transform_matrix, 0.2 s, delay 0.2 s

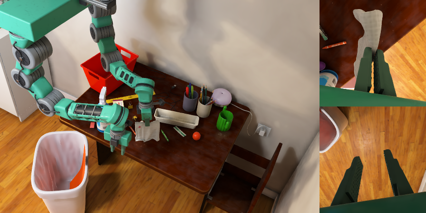R 406 -227 915, 0 -1 -100, 98 18 0, 39. L 432 -6 906, 11 0 -99, 55 -83 6, 6. Base. Camera 963 -1022 2184, -30 64 -70, 87 49 7
right matrix: -0.179 0.984 0.001 0.406 0.984 0.179 -0.009 -0.227 -0.009 -0.001 -1.000 0.915; gripper: 0.039
left matrix: 0.828 0.549 0.114 0.432 0.552 -0.834 0.000 -0.006 0.095 0.063 -0.994 0.906; gripper: 0.006
base: 0.000 0.000 0.000

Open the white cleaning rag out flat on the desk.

right matrix: -0.179 0.984 0.001 0.405 0.984 0.179 -0.009 -0.226 -0.009 -0.001 -1.000 0.915
left matrix: 0.381 0.918 0.108 0.428 0.923 -0.384 0.006 0.073 0.047 0.097 -0.994 0.967; gripper: 0.000
